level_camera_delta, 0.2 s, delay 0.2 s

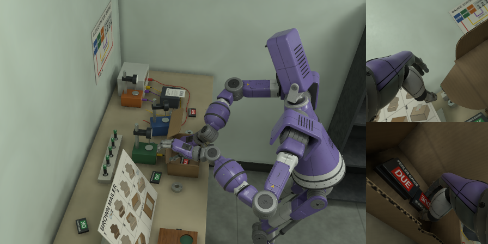R 88 1404 1520, 2 92 39, -100 -1 6, 40, tips 16 19 124, 21 76 125, 4 74 125, -12 68 122. L -11 1204 1290, -68 71 20, 68 71 -20, 60, tips 15 -10 125, 21 -84 125, 4 -84 125, -12 -85 121. Base. Camera 1425, 3 62 78, 100 -5 0

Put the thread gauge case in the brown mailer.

R500500500500500500487t500499500i500501500m500501500r500501500 L500500500500500500501t500500500i500500500m500500500r500500500 B500500500
